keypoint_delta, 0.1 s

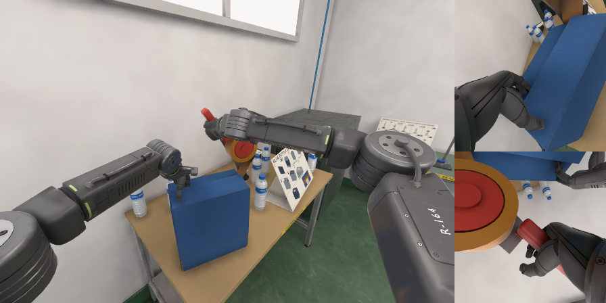R -28 172 624, 4 -14 99, -77 63 11, 0, tips 9 14 104, 17 29 86, 4 24 68, -7 21 69, -17 28 73. L -146 371 506, -1 100 -1, -5 -1 -100, 59, tips 9 -1 104, 17 -73 105, 4 -73 105, -10 -74 102, -23 -76 92. Base. Head -23 24. Camera 684, 0 40 91, 100 0 0

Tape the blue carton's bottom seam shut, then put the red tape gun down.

R481501494507500499499505500t501507500i500497497m500501498r500498497l504496494 L497499504501501517500499487t504492501i500502500m500501500r500500500l500500500 B500500500
